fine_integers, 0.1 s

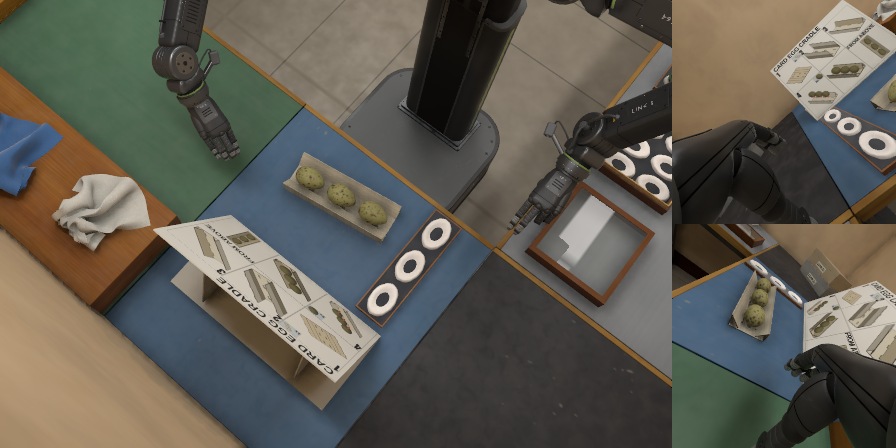R 552 -200 93, 0 0 -100, 24 97 0, 81, tips 13 -11 103, 18 89 104, 4 90 105, -10 90 102, -23 85 87. L 312 402 160, 34 -1 -94, -94 0 -34, 80, tips 12 7 104, 20 -86 105, 6 -86 106, -8 -34 56, -18 -33 50. Base. Camera 890 391 1419, -24 -20 -95, -64 77 1
55242,-20049,9274,-3750,-31151,28,8060,1315,-1075,10320,1760,8918,10419,356,9010,10500,-1027,8973,10207,-2309,8537,8709,31179,40191,15952,-20350,20359,-3630,8018,1240,699,10401,2022,-8573,10507,570,-8584,10557,-806,-3385,5571,-1814,-3281,4969,0,0,0

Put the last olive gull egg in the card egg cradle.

done
